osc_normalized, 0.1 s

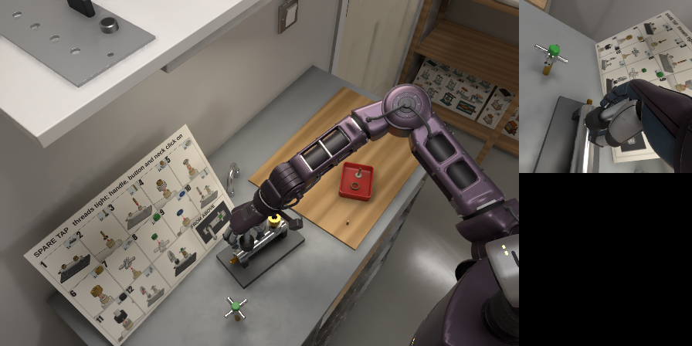R 518 25 99, 0 0 -100, 57 82 0, 42, tips 13 12 105, 20 67 105, 5 67 105, -8 34 56, -18 33 50. Base. Camera 193 365 965, 39 -47 -79, -78 -63 -1

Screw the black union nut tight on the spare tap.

[0.000, 0.000, 0.000, 0.000, 0.000, 0.000, -0.03, 0.000, 0.000, 0.000, 0.000, 0.000, 0.000, 0.000, 0.000, 0.000, 0.000, 0.000, 0.000, 0.000, 0.000, 0.000, 0.000, 0.000, 0.000]
